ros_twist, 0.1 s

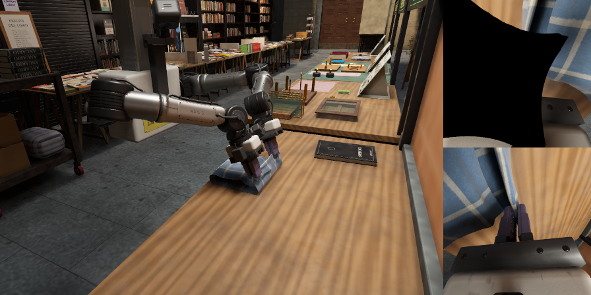R 624 -175 62, 43 2 -90, 90 5 43, 7. L 616 -10 64, 43 -13 -89, -90 -5 -43, 3. Camera 949 -854 472, -50 77 -40, 85 53 -3

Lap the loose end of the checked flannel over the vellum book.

right_twist: {linear: {x: -0.055, y: -0.001, z: -0.004}, angular: {x: 0.01, y: -0.29, z: -0.02}}
right_gripper: {position: 0.005}
left_twist: {linear: {x: -0.051, y: 0.005, z: -0.003}, angular: {x: 0.02, y: -0.31, z: -0.04}}
left_gripper: {position: 0.005}
